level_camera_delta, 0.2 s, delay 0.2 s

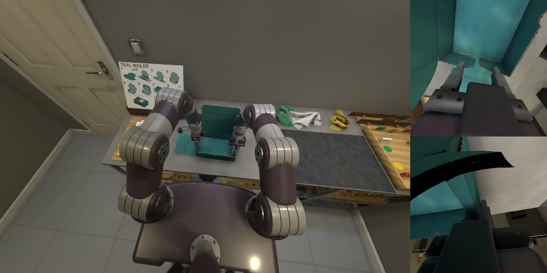R 187 821 390, -5 90 -44, 99 -1 -13, 14. L -46 775 457, 5 100 1, -8 1 -100, 65. Base. Head 6 58. Camera 859, 0 85 53, 100 0 0

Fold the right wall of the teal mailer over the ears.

R498514499499501500496 L500510500499500500502 B500500500
